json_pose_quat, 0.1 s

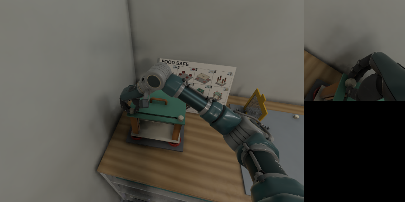R 525 67 238, 5 1 -100, 28 96 2, 15, tips 15 31 124, 23 60 125, 6 61 125, -10 43 56, -22 41 51. Base. Head -2 48. Camera 134 -6 717, 67 -2 -74, -4 -100 0
{"arm": {"position": [0.525, 0.067, 0.238], "rotation": [0.022, 0.144, 0.989, 0.008], "gripper": 0.015, "thumb": [0.015, 0.031, 0.124], "index": [0.023, 0.060, 0.125], "middle": [0.006, 0.061, 0.125], "ring": [-0.010, 0.043, 0.056], "little": [-0.022, 0.041, 0.051]}, "base": [0.000, 0.000, 0.000], "head": [-0.038, 0.829]}

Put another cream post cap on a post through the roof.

{"arm": {"position": [0.525, 0.067, 0.237], "gripper": 0.000, "thumb": [0.015, 0.039, 0.122], "index": [0.023, 0.057, 0.124], "middle": [0.006, 0.056, 0.123], "ring": [-0.011, 0.043, 0.056], "little": [-0.021, 0.041, 0.051]}}
